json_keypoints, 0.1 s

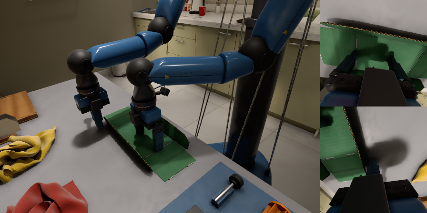R 595 -151 824, 0 1 -100, 100 2 0, 0. L 496 17 814, 1 0 -100, 2 -100 0, 94. Base. Camera 721 437 1229, -47 -71 -53, -81 58 -6
{"right": {"points": [595.5, -152.5, 943.7, 585.3, -151.1, 823.7, 605.3, -150.7, 823.7]}, "left": {"points": [495.4, 16.4, 933.7, 497.4, -40.2, 813.6, 494.9, 73.6, 813.9]}, "base": [0.0, 0.0, 0.000]}

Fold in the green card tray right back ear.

{"right": {"points": [564.4, -156.2, 942.4, 554.5, -156.0, 822.4, 574.9, -155.5, 822.5]}, "left": {"points": [493.2, 17.2, 916.4, 493.9, -37.8, 795.5, 492.2, 76.2, 797.4]}, "base": [-0.1, 0.0, 0.000]}
